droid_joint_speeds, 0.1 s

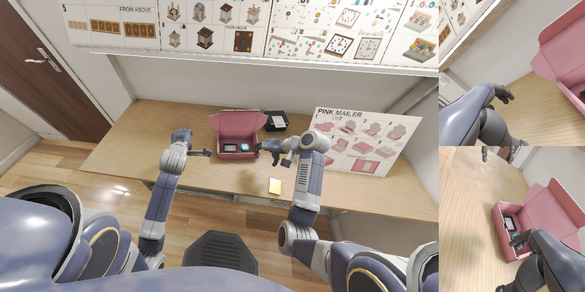R joints 2 21 6 94 30 -94 -54, 490 -149 891, 1 0 -100, 59 80 0, 76, tips 15 1 125, 24 92 126, 6 93 126, -10 40 66, -21 39 59. L joints 3 -3 -11 117 -21 -59 23, 492 199 936, 37 6 -93, -90 -22 -37, 79, tips 15 1 124, 24 -94 126, 6 -94 125, -10 -40 66, -22 -39 59. Torso joints 620. Base. Camera 106 10 1472, 59 8 -81, 14 -99 0

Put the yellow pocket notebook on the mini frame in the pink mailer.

[0.50, -0.15, 0.09, 0.12, 0.43, -0.86, -1.22, 0.14, 0.000, -0.011, 0.000, -0.005, 0.014, 0.000, 0.000, 0.013, 0.000, 0.000, 0.000, 0.000, 0.000, 0.000, 0.000, 0.00, 0.00, 0.00, 0.00, 0.00, 0.00, 0.00, 0.17, 0.000, 0.000, 0.000, 0.000, 0.000, 0.000, 0.000, 0.000, 0.000, 0.000, 0.000, 0.000, 0.000, 0.000, 0.000, 0.000, 0.000, 0.000, 0.00]
